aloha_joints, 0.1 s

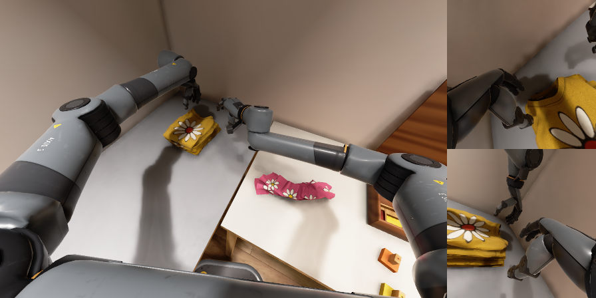R joints 59 40 -75 93 8 -32 76, 663 59 909, 34 29 -89, 77 45 45, 74, tips 17 3 124, 28 92 125, 6 94 125, -17 92 121. L joints 71 38 -65 51 74 -59 5, 767 229 892, -15 13 -98, -92 34 18, 57, tips 17 -10 124, 27 -84 124, 6 -84 125, -16 -84 121. Torso joints 623. Base. Camera 126 8 1371, 62 7 -78, 11 -99 0
[1.246, 0.665, -1.128, 0.887, 1.290, -1.034, 0.095, 0.60, 0.017, -0.010, 0.124, 0.027, -0.084, 0.124, 0.006, -0.084, 0.125, -0.016, -0.084, 0.121, 1.025, 0.705, -1.316, 1.629, 0.145, -0.554, 1.324, 0.77, 0.017, 0.003, 0.124, 0.028, 0.092, 0.125, 0.006, 0.094, 0.125, -0.017, 0.092, 0.121, 0.623, 0.000, 0.000, 0.000]

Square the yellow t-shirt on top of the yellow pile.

[1.254, 0.643, -1.136, 0.855, 1.290, -1.041, 0.076, 0.61, 0.017, -0.010, 0.123, 0.027, -0.085, 0.124, 0.006, -0.084, 0.125, -0.016, -0.085, 0.121, 0.972, 0.679, -1.280, 1.560, 0.049, -0.426, 1.307, 0.73, 0.017, 0.008, 0.124, 0.028, 0.090, 0.125, 0.006, 0.091, 0.125, -0.017, 0.088, 0.121, 0.623, 0.000, 0.000, 0.000]
